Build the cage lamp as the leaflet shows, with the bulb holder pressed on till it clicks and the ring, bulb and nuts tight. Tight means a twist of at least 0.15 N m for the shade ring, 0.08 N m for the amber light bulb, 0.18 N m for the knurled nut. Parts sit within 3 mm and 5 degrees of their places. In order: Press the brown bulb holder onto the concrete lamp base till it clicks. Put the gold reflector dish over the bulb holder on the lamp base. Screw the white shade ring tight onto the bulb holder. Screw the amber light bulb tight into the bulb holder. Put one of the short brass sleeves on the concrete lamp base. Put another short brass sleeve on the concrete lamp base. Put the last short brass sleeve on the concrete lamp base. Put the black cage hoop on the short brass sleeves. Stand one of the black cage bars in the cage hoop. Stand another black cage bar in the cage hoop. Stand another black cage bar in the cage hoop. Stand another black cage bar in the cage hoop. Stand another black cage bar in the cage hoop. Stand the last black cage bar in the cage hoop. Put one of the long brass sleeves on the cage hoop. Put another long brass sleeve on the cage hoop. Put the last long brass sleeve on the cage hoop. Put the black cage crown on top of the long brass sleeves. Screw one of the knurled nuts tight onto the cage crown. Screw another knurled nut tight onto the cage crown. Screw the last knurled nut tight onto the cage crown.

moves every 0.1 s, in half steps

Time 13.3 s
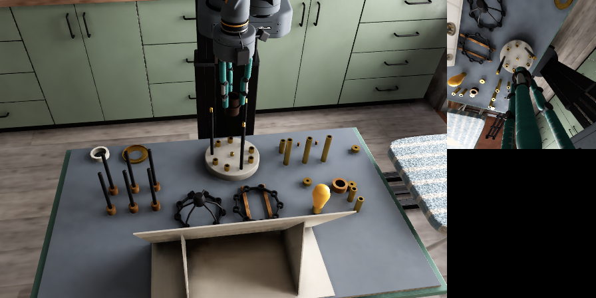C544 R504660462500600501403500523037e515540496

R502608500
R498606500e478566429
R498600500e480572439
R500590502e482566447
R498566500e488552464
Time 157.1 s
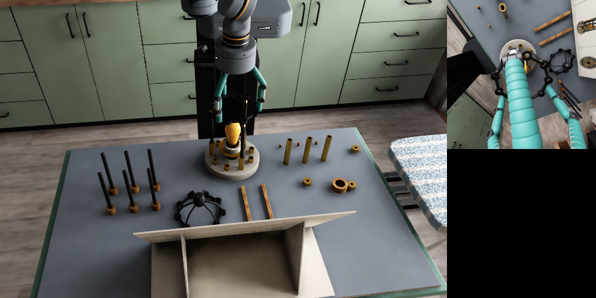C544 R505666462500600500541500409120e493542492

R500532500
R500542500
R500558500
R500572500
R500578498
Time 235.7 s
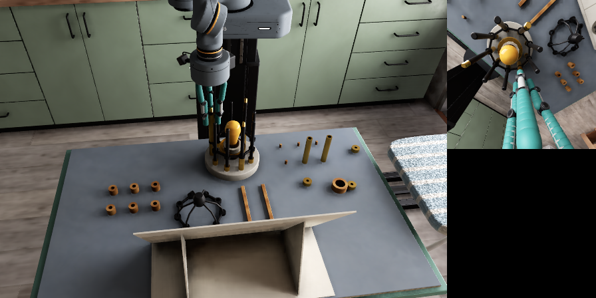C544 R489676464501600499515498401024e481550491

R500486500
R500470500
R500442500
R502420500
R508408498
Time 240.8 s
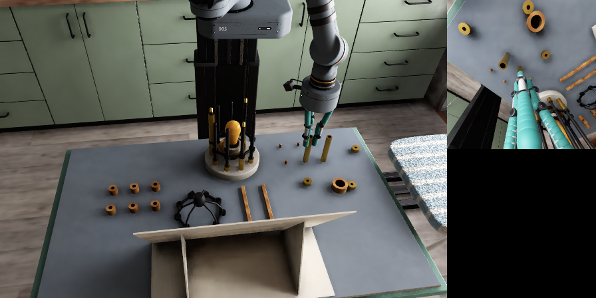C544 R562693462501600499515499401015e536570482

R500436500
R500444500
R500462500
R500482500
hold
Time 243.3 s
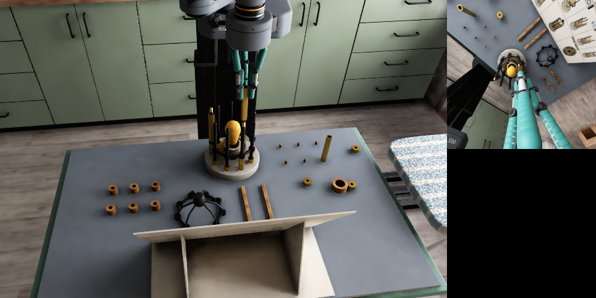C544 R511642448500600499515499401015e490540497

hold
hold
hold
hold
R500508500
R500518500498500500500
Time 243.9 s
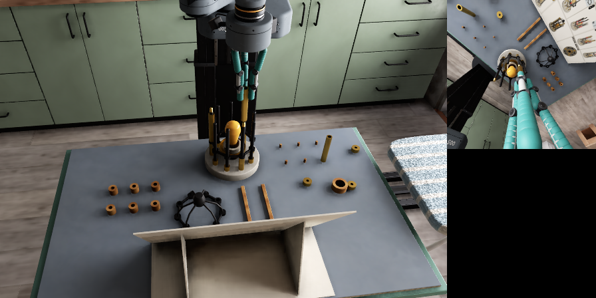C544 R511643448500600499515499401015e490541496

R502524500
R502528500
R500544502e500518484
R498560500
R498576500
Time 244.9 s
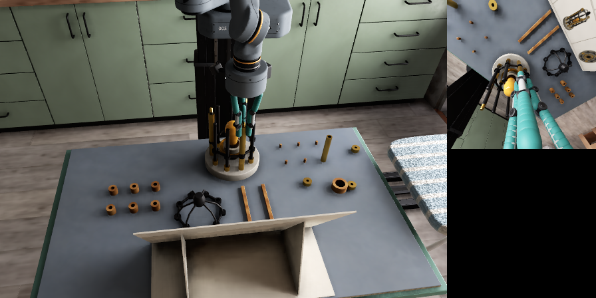C544 R511674448500600498515498401015e496554482

R500512500
hold
hold
R500502500500500500515
R500502500500500500509
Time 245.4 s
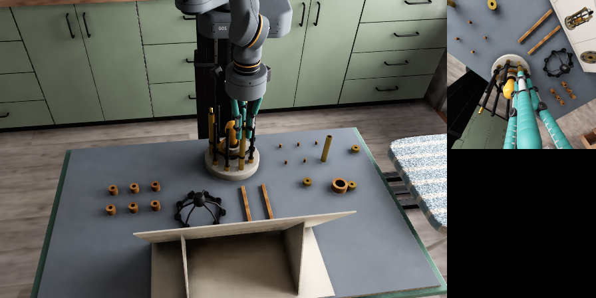C544 R511676448500600498515498401016e496554482

hold
hold
hold
hold
R500488500
R500470500
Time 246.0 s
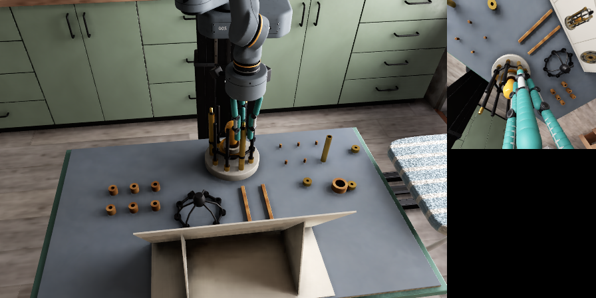C544 R511675448500600498515498401024e496554482

R500444500
R502424500
R506410501
R515410505502500500505
R541440509
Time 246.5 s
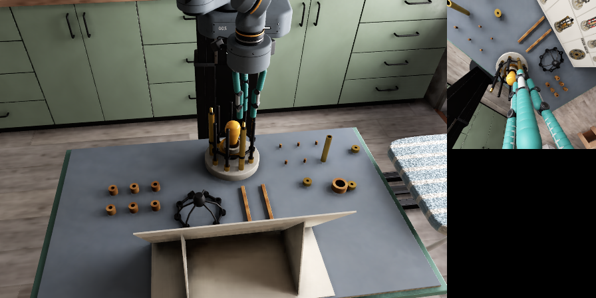C544 R513654449501600498516498401024e492544492

R567476513
R586510517
R595530519
R596540523
R596540523500500500500
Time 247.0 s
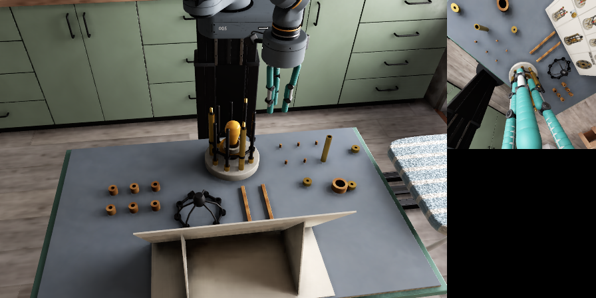C544 R535657454500600499515499401029e506546491

R595540521
R595540521
R595540521e567536495
R595540521e569538496
R591542522
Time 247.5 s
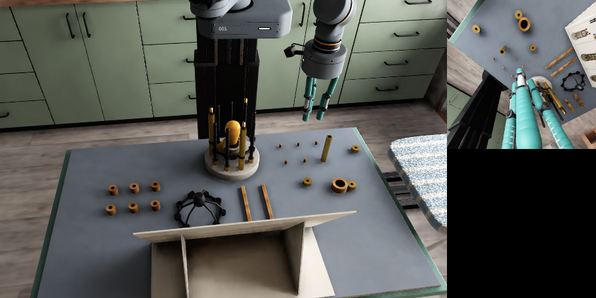C544 R561668461500600499515499401029e527555488

R588548519
R569560515
R543568511
R519556504
R506536501
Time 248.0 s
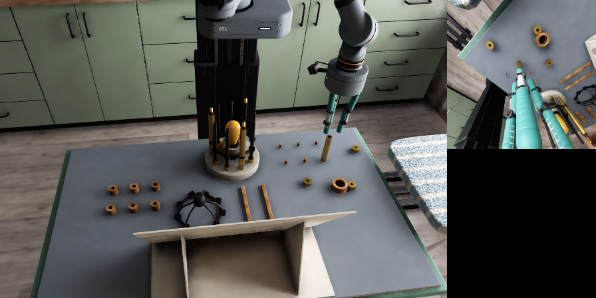C544 R577683465500600499515500401029e543566486

R500516500
hold
hold
hold
hold
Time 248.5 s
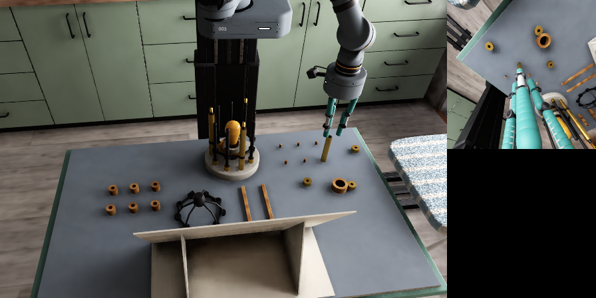C544 R577686465501600499515499401029e543567486

R500510498
R500522498
R500536500
R500546500
R500540500
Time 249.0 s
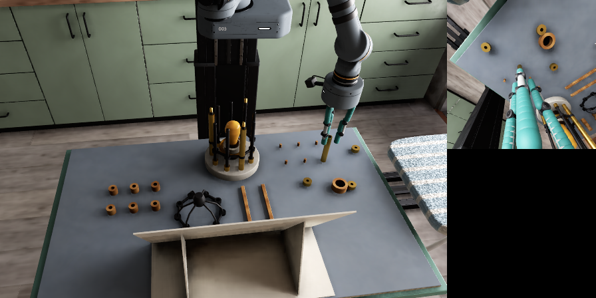C544 R577694464500600499515499401029e545573484

R500526500
R500512500
hold
hold
R500500500502500500481
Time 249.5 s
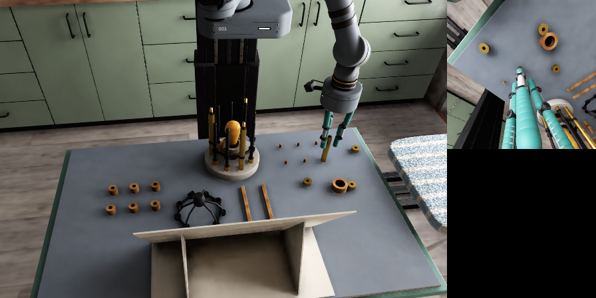C544 R577696464501600499515499401029e546575483

hold
hold
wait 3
R500500500500500500494
hold
hold
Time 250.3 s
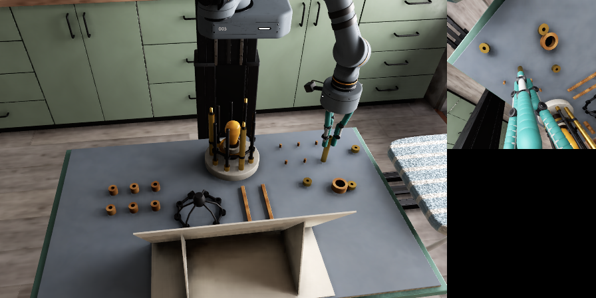C544 R577696464501600500515500401015e546575483

hold
hold
R500486500
R500470500
R500448500
R500434500
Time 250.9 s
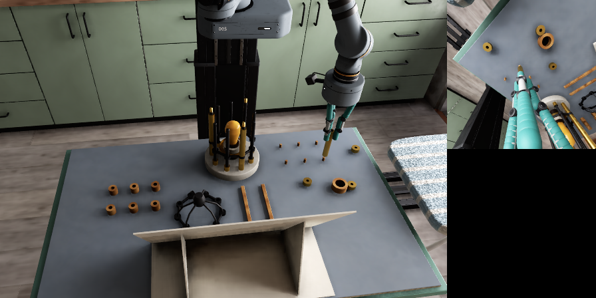C544 R577688464501600500515500401015e544571484

R500444500
R500464500
R500482500
R500494500
hold
hold
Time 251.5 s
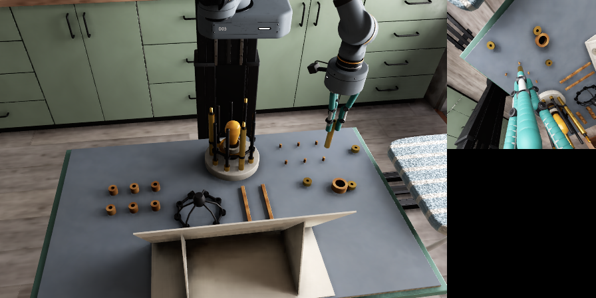C544 R577681464501600500515500401015e542565486

R490492500
R476482503
R453464509
R433450513
R422442516
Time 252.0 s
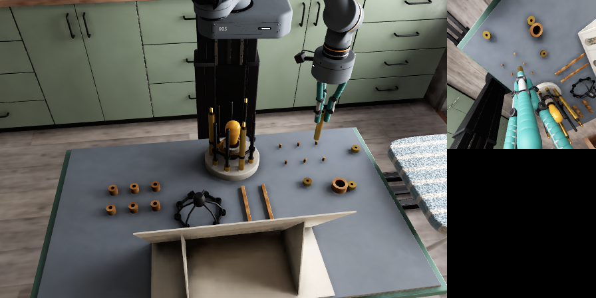C544 R567674466502600499515499401015e533557489

R416438517
R414436518
R412436518
R411436516
R411436516
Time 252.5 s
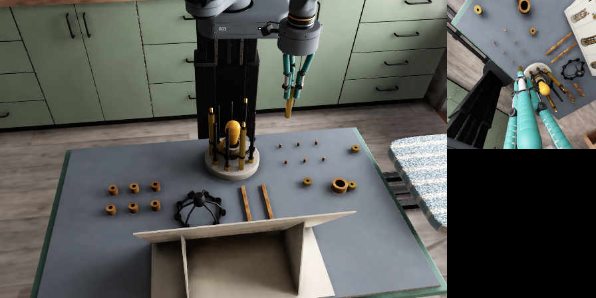C544 R542655470502600499515499401015e510543499

R413436516
R413438516
R416438517
R418444517
R431466514
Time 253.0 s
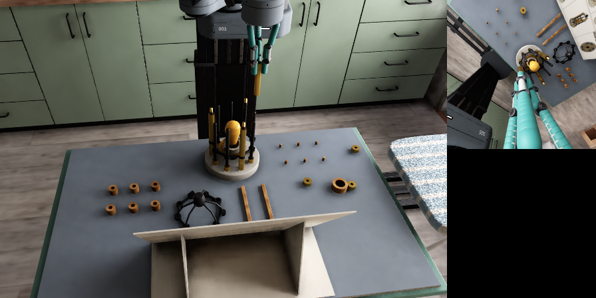C544 R521640474502600499516499401015e488535513

R449494510
R472516504
R490524500
R498516500
hold
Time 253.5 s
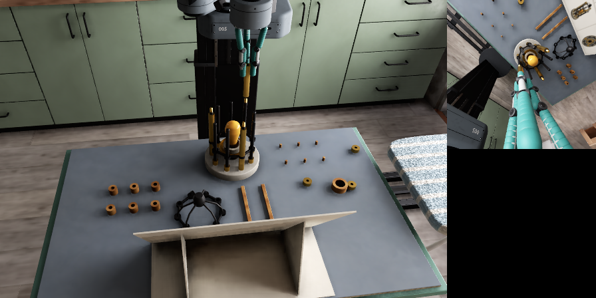C544 R514643475501600500516500401015e485535514

R500500500
hold
hold
hold
hold
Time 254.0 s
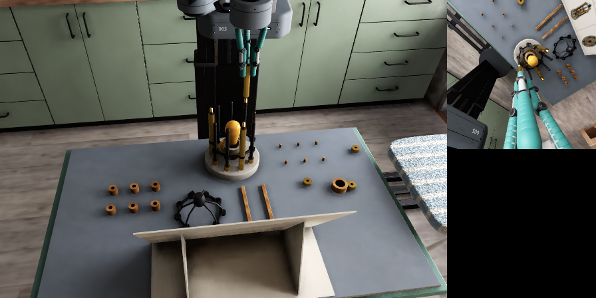C544 R514643475501600500515500401015e485535514

R498508502
R498516502
R500522500
R500528500
R500544502
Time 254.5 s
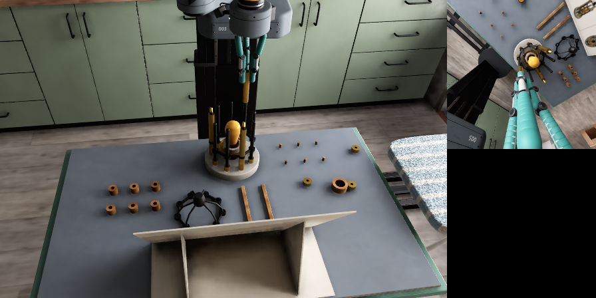C544 R514649475501600500515500401015e487536512

R500562502
R500576500498500498500e527526457
R500582500e530536452
R500578500e532538452
R500568500e529540456
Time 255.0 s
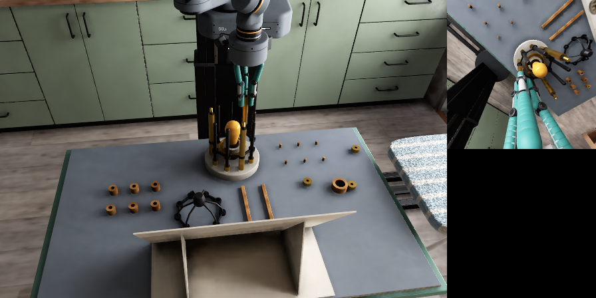C544 R514670475501600499515499401015e495543499

R500548500
R500528500500500500500
R500512500
hold
hold
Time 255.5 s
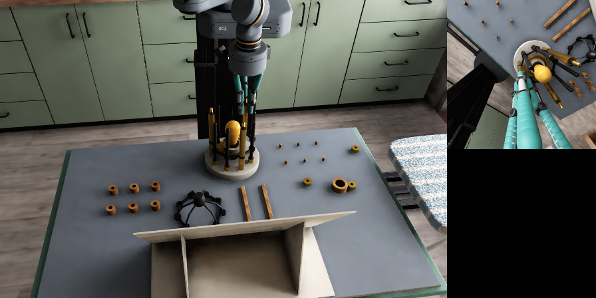C544 R514675475501600499515499401015e498548495

R500504500500500500514
R500504500500500500509
hold
hold
hold
hold
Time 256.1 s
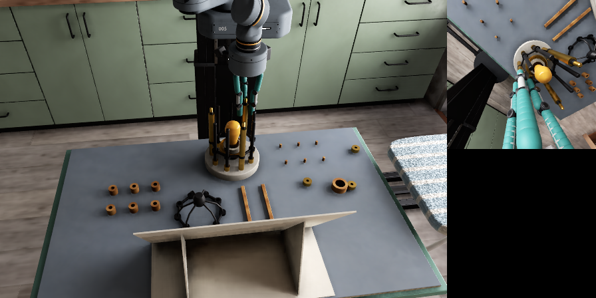C544 R514676475501600499515499401024e499548495

R500486500
R500472500
R498448502
R498426500
R497408495500502500500
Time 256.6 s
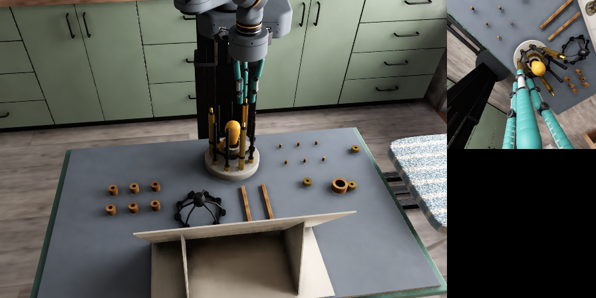C544 R514665475501600499515499401024e493542502

R495406487502506500514
R485424469502516502500
R473450447502526502521
R463488428500534502500
R456522418500540502500
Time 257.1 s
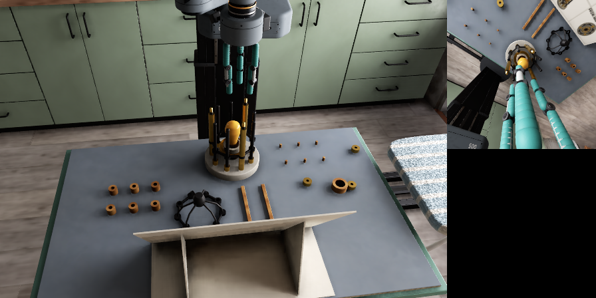C544 R507649462501600499494500400046e486538506

R456542414500542502500
R456548414500542500500
R456550416498542500500
R454550418496542501500
R456550418497542503500
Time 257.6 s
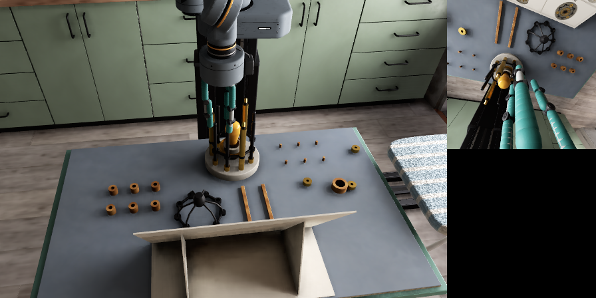C544 R496662440501600500456501410046e485548485

R456550416498540502500
R456552416498540500500
R456554418496542501500
R458560424496538501500
R464568432496532501500
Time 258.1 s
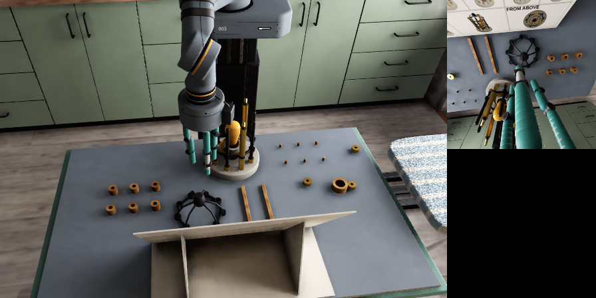C544 R485676418501600501427501431046e482564466

R474578451496524501500
R485578469498516500500
R491560486e492552481
R497538495
R498518500
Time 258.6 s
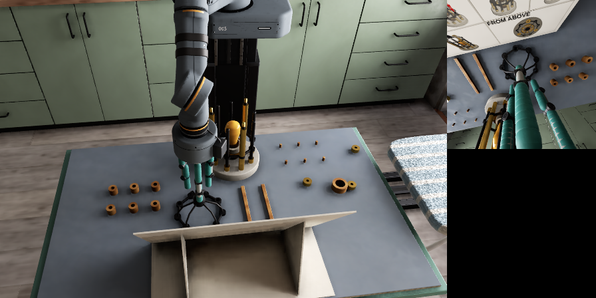C544 R482691412501600500421501439046e480580458

hold
hold
hold
hold
R500506500
R500514500
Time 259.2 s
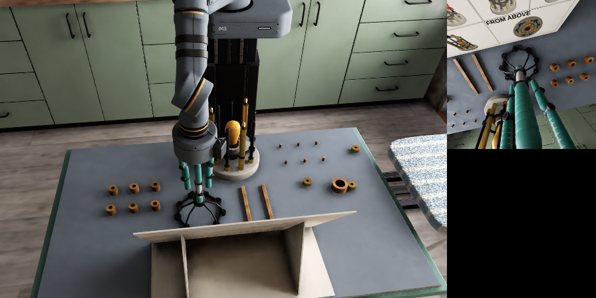C544 R482693413501600500421500439046e480580458

R502526500
R502534500
R500538500
R498538498498502500500
R498528500
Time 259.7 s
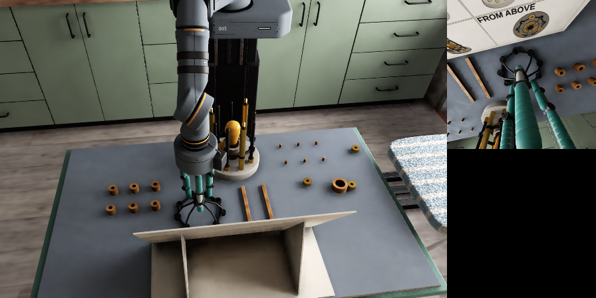C544 R482702412500600499420500440046e480586455

R500516500
R500506500
hold
hold
R500500500500500500478
hold
